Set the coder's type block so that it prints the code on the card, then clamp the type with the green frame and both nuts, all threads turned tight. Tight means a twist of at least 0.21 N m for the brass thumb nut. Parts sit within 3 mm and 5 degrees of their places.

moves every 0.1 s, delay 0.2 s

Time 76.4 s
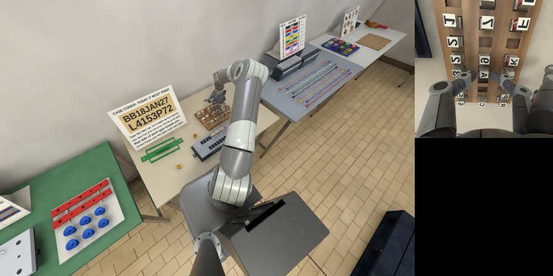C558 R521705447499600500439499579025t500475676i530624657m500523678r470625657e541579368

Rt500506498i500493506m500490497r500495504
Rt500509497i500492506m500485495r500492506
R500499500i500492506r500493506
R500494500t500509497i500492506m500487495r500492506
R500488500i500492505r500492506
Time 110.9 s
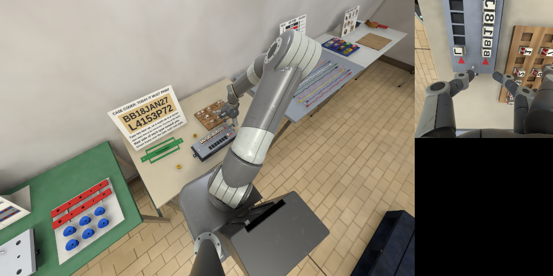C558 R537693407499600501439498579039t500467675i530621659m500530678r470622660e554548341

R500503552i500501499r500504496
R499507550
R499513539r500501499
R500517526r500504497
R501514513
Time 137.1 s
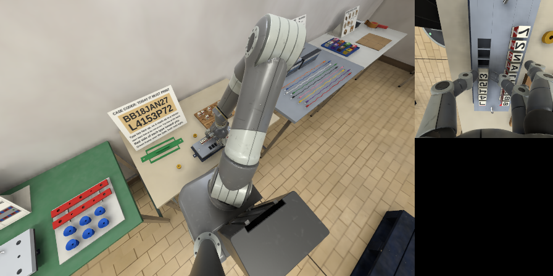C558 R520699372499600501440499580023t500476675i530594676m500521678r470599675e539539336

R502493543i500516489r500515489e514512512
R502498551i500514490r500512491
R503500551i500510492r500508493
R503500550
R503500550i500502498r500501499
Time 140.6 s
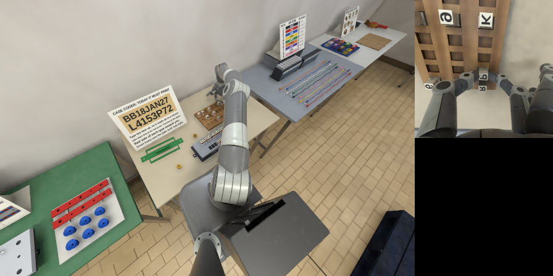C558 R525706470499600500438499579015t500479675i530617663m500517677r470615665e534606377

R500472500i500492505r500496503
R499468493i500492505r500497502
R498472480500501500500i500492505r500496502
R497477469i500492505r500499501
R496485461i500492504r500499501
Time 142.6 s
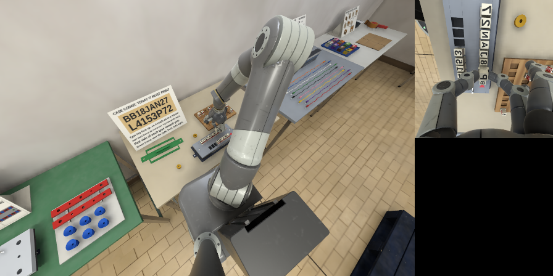C558 R518689390500600502439498579015t500479675i530596676m500518677r470601675e543540336

R496511463
R498518479
R499517492
R500511498
hold
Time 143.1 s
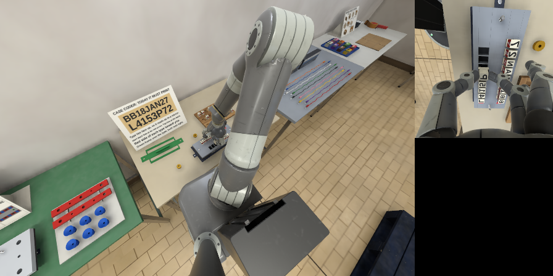C558 R516695368500600501439499579015t500479675i530596676m500518677r470601675e537535331

hold
hold
hold
R500501500
R500503501
R500505501
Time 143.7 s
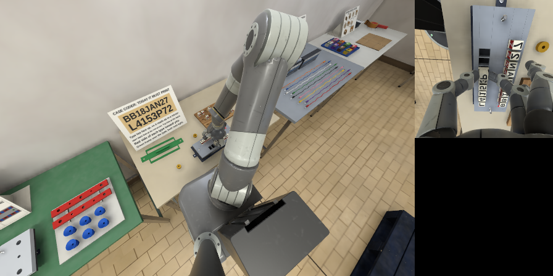C558 R516697368500600501439499579015t500479675i530596676m500518677r470601675e537537333

R500505501
R500505500
R500505500
R500504500
R500504500
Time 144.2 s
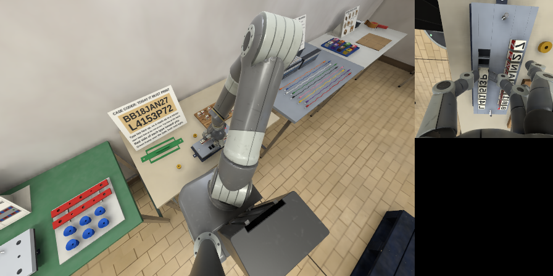C558 R516699368499600501439499579015t500479675i530596676m500518677r470601675e536538336

R500503500
hold
hold
R500501500t500507498i500499500m500490497r500506497
Rt500502499m500496499r500502499
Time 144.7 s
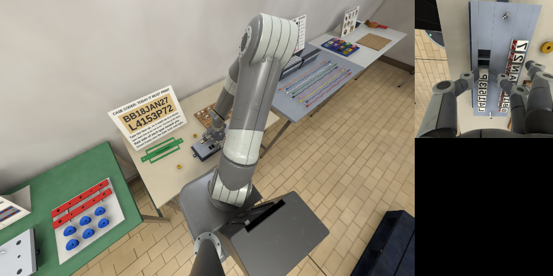C558 R516701368500600501439499579015t500479675i530596676m500518677r470601675e535539338

Rt500499500i500501500m500501500r500499500
R500499500t500498500i500501500m500502500
R500497500t500497500m500503500r500498501
R500493501t500496500m500504500
R499486505t500491500i500513493m500510500r500511493
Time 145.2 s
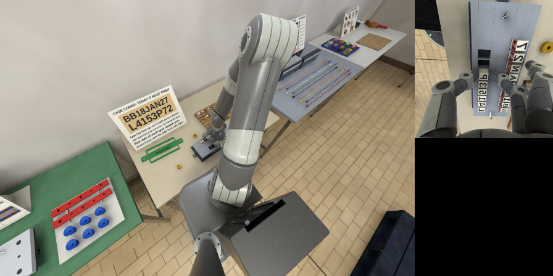C558 R516701368500600501439499579019t500478675i530596676m500520678r470600675e535540338

R497481512t500491500i500517490r500515490
R493485528i500518489r500517488
R490492544i500516489r500512491
R488498551i500512491r500510492e508517522
R488500551i500508493
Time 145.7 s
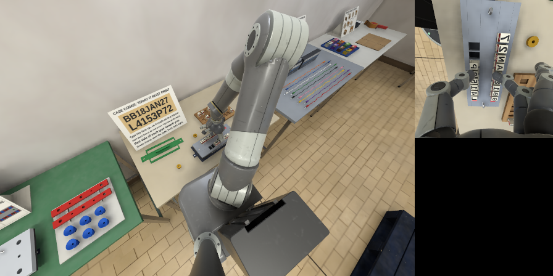C558 R514693378500600501439499579038t500468675i530614666m500529678r470616664e537537335

R489500550r500504496
R489500549i500503497
R488500550i500505496
R489501550
R489503550
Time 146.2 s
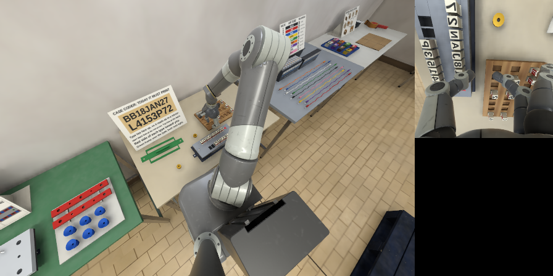C558 R507693406500600500439500579040t500467675i530621661m500530678r470624658e539549347

R489507547i500501499
R491513537
R494517525
R497514512
R499509504e502508504
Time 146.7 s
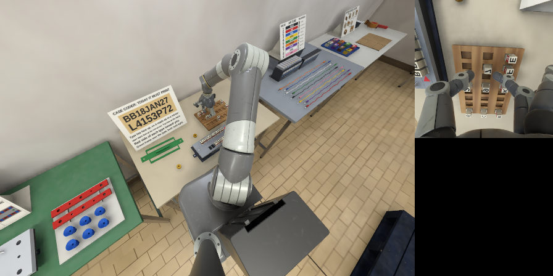C558 R501698430500600499439500579040t500467675i530625657m500530678r470624657e534564361

R500504500
hold
hold
R500507499t500503500m500496500
R500513499500499500500t500511500m500489500
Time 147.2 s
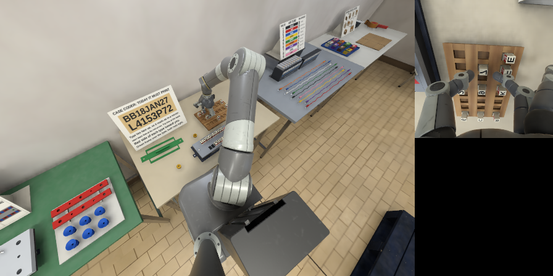C558 R500701432500600501439499579040t500467675i530625657m500530678r470624657e534568364

R500513500m500489500
R499509501t500511500m500488500
R499504500t500506500m500495500
Rt500501500m500495500
R500501499t500502499i500498501m500495498r500499501
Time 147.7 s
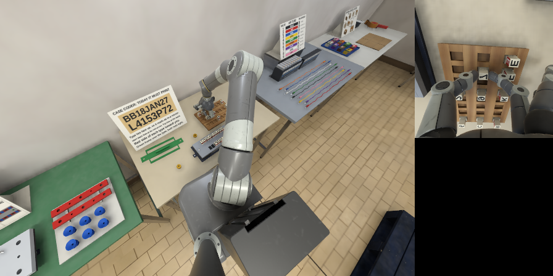C558 R500706432500600500438499579017t500478676i530625657m500518678r470624657e534571366

R500500499t500505498i500495505m500490496r500495505
R500495500t500509497i500493506m500486494r500493506
R500488500i500492506r500493506
R500478500t500510497i500492506m500487495r500492506
R500470497i500492506r500492506
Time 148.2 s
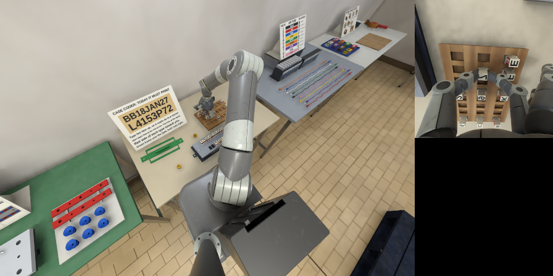C558 R500705432500600501438499579014t500479675i530619662m500516677r470619662e534571365

R503468484i500492505m500487495r500492506
R506471469t500508497i500492505r500492505
R507482458i500492505r500492505
R507493452i500492505e508473475
R507499450i500492505r500494504e507476476
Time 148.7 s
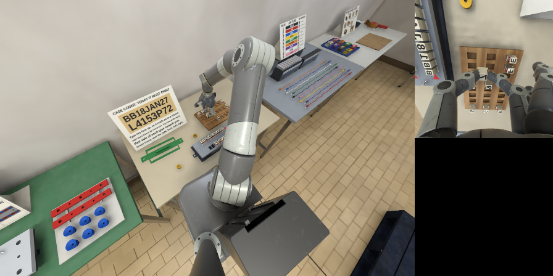C558 R502690423499600501438499579012t500480675i530607670m500515677r470608670e535558356

R508500450e504478476
R507500450
R507499450i500499500r500500499
R508500450
R508500450
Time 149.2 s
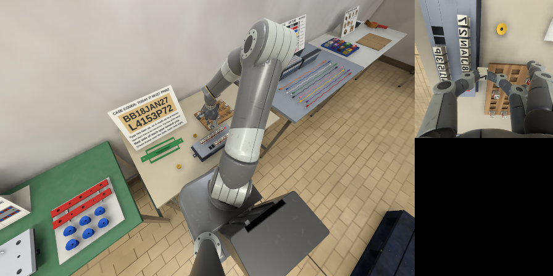C558 R506689395500600501438499579012t500481675i530598675m500515677r470601674e538544342

R508501451499501500500i500498501r500496502
R507504453i500497501r500494503
R505512465
R503519480
R501517493
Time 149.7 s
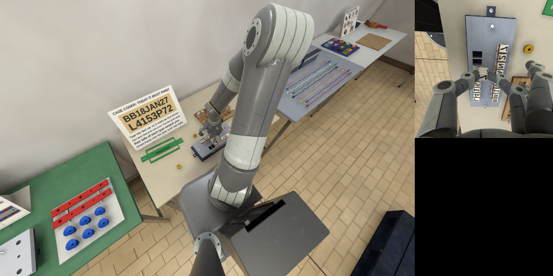C558 R511690368499600501439499579012t500481675i530596676m500515677r470597675e535534329

R500510498
hold
hold
hold
hold
